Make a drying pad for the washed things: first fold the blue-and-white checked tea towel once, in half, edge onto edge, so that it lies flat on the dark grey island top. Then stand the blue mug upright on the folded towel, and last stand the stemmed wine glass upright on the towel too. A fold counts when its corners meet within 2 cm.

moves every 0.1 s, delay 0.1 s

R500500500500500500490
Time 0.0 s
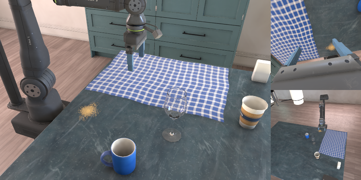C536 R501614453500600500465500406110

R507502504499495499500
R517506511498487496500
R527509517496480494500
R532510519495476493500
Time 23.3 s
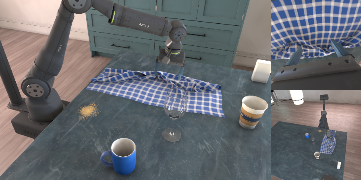C536 R540649483493599508402492519100

R552498492495514497500
R551497492496514497500
R542498492496512497500
R530499495497509498500
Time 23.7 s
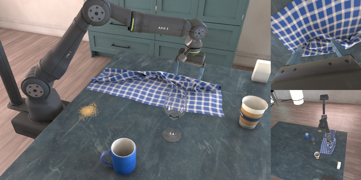C536 R562648479498600503408497540100

R515499498
hold
R500500500500500499500
hold
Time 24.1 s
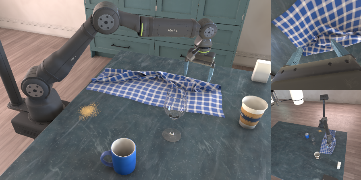C536 R570647478499600500412499547100

hold
R500502500503503503460
R501505499506507505460
R502508497508510507460
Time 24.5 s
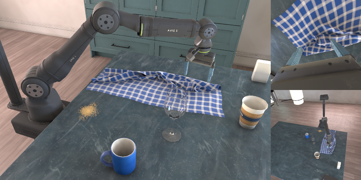C536 R570648478498600502413498549100

R502508498509511509500
R502510497510511509460
R502509498510512509460
R503508497510512509460
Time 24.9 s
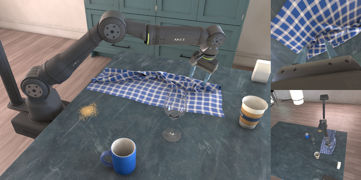C536 R571652477488598516423481561060

R503508498510511509460
R503508498510512509475
R503508499510512509500
R503508498510512509500
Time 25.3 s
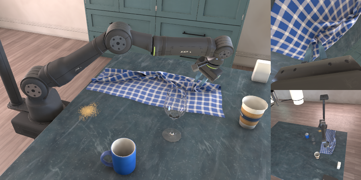C536 R573655476479592533439462569020

R503508497511512509500
R503508498510511509500
R504508498510511509500
R504509499509511508500
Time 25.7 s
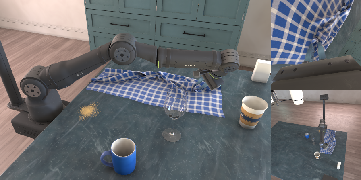C536 R574658475475583550457444571016

R502509499508509506500
R500513503505506504500
R499515504502503502500
R499510503
